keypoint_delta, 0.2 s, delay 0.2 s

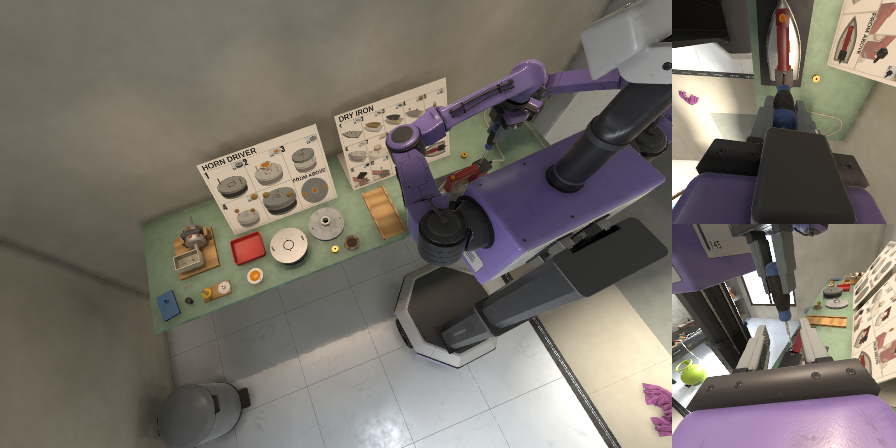R 484 867 745, -67 6 -74, -74 0 68, 43. L 421 824 677, -1 100 0, -23 -1 97, 29. Base. Camera 1108, -8 90 43, 100 9 0

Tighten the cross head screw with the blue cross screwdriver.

R500500500500501501500500501 L500493499488500491510501510 B500500500
